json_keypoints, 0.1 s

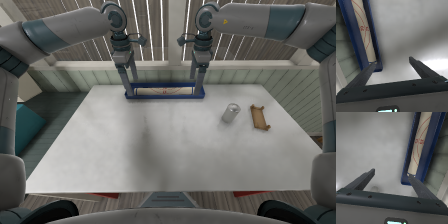R 608 -130 1010, 1 0 -100, 100 1 1, 124. L 602 174 1011, 1 0 -100, -100 -1 -1, 125. Base. Head 0 49. Camera 134 0 1341, 66 0 -75, 0 -100 0
{"right": {"points": [607.0, -130.2, 1129.5, 535.8, -131.2, 1009.0, 679.8, -129.8, 1010.0]}, "left": {"points": [600.9, 174.3, 1131.2, 529.9, 173.3, 1010.4, 674.5, 175.3, 1012.0]}, "base": [0.0, 0.0, 0.000], "head": [0.000, 0.851]}

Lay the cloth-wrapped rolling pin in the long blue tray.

{"right": {"points": [578.3, -140.5, 1136.7, 504.2, -141.5, 1016.8, 652.2, -140.2, 1016.6]}, "left": {"points": [574.0, 184.7, 1138.2, 500.1, 184.2, 1018.1, 648.1, 185.1, 1018.2]}, "base": [0.3, -0.1, 0.000]}
